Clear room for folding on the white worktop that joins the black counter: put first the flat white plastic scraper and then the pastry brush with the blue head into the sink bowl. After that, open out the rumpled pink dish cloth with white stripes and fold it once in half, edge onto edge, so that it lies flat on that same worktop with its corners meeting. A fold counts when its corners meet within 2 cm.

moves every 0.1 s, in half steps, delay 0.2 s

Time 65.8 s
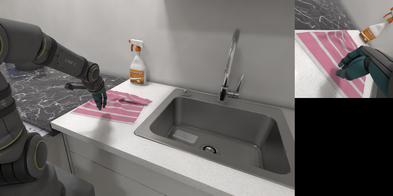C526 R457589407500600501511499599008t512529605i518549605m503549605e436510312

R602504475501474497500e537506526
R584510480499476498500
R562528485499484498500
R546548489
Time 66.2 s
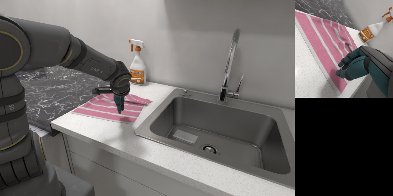C526 R477589402499600502493498600008t512529605i518549605m503549605e444511314

R528554492
R514546497
R504526498
R500512500
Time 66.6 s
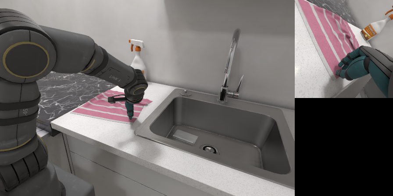C526 R486596399499600502486498599008t512529605i518549605m503549605e453514316

hold
hold
R494502485500506500500
R487502468500512500500t501499500
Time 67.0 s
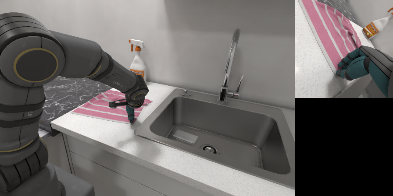C526 R486599399500600502486498599007t512529604i518549605m503549605e455515316

R478502446500518500500
R473502433500522500500e438486452
R476502434500520500500e448496442
R479502443498518501500e460502442
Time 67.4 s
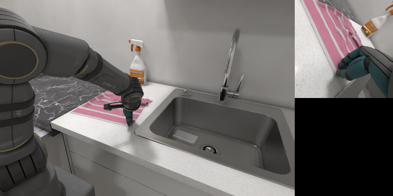C526 R483599393500600502493498600007t513530604i518549605m503549605e450513313

R486502465t500498501e475504461
R492502481498506501500t500497501e485502481
hold
hold
